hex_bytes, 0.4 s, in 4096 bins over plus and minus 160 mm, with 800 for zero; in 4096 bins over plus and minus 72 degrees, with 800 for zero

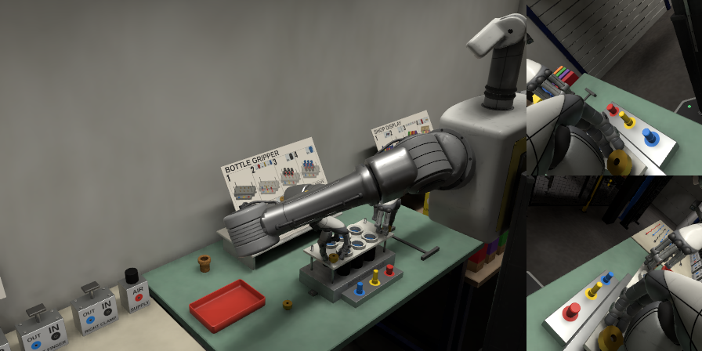R 404 870 1452, 0 100 1, -62 1 -78, 33, tips 15 26 134, 26 75 135, 7 75 135, -11 44 70. L 205 866 1284, 0 100 -1, -93 -1 -36, 32, tips 15 -27 134, 26 -75 136, 7 -75 136, -11 -44 70. Base. Camera 1016, 0 42 91, 100 1 0

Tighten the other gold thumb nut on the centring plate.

7FE8057F98017FB2CAB0D80080080080080080080080080080080080080B8047FD8007FE33BB098008008008008008008008008008007FB80C800800800
